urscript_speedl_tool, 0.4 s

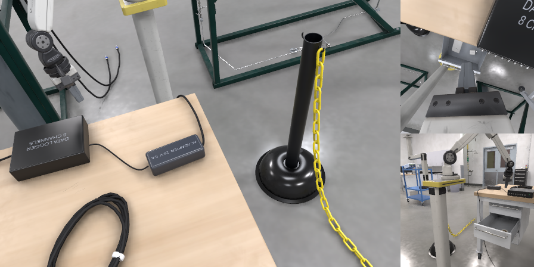R -427 643 728, 22 97 -14, -75 8 -66, 0. Camera 1084, -8 75 65, 99 10 0

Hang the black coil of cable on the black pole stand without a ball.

speedl(in_tool([0.214, 0.086, -0.016, -0.43, -0.12, -0.29]), a=5)
rq_move(255)
